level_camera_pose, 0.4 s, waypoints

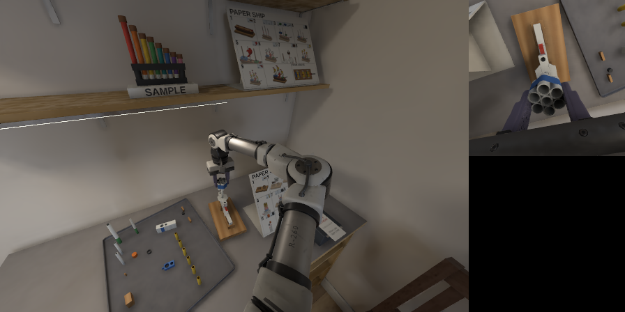R -60 487 558, 0 100 0, -92 0 -39, 45. Base. Head 0 31. Camera 698, 0 52 85, 100 0 0
R485622389500600500408500461045 B500500500 E500500

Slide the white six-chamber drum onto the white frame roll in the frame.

R485624390500600500408500461041 E501499
